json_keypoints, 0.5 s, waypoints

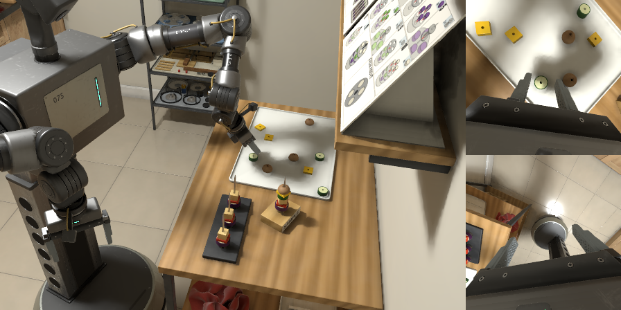R 402 -308 225, 0 0 -100, -57 -82 0, 110. L 491 415 64, 34 42 -84, 77 -64 0, 47. Base. Camera 1005 -741 1053, -35 69 -63, 88 48 3
{"right": {"points": [402.0, -308.0, 344.6, 439.3, -254.6, 224.7, 364.8, -361.2, 224.6]}, "left": {"points": [450.0, 365.3, 165.4, 517.1, 393.7, 64.3, 465.2, 436.6, 64.3]}, "base": [0.0, 0.0, 0.000]}

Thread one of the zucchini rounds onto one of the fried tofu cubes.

{"right": {"points": [402.4, -309.6, 343.7, 439.6, -256.1, 223.8, 365.2, -362.7, 223.7]}, "left": {"points": [448.9, 367.4, 124.1, 516.3, 396.1, 23.3, 464.3, 439.1, 23.3]}}
